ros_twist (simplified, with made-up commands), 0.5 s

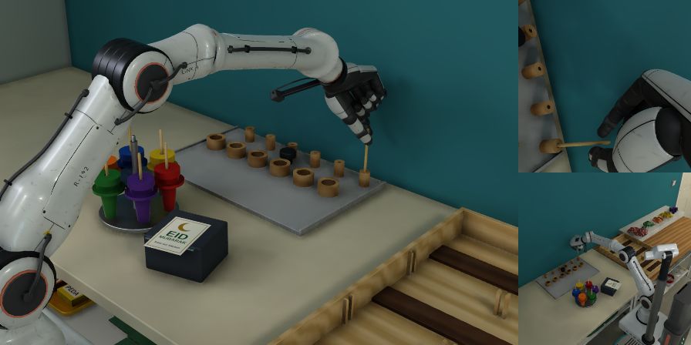R 909 -41 140, 34 -38 -86, 83 55 8, 6, tips 21 47 176, 22 86 178, 9 62 106, -14 57 94, -30 56 85. Base. Camera -350 -895 779, 66 61 -44, 68 -73 0

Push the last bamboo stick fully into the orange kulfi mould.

twist: {linear: {x: 0.000, y: 0.000, z: 0.000}, angular: {x: 0.00, y: 0.00, z: 0.00}}
gripper: {position: 0.000}
thumb: {thumb_x: 0.000, thumb_y: 0.011, thumb_z: 0.000}
index: {index_x: 0.004, index_y: -0.017, index_z: 0.000}
middle: {middle_x: 0.000, middle_y: 0.000, middle_z: 0.000}
ring: {ring_x: 0.000, ring_y: 0.000, ring_z: 0.000}
little: {little_x: 0.000, little_y: 0.000, little_z: 0.000}
cmd_vel: {linear: {x: 0.000, y: 0.000}, angular: {z: 0.000}}
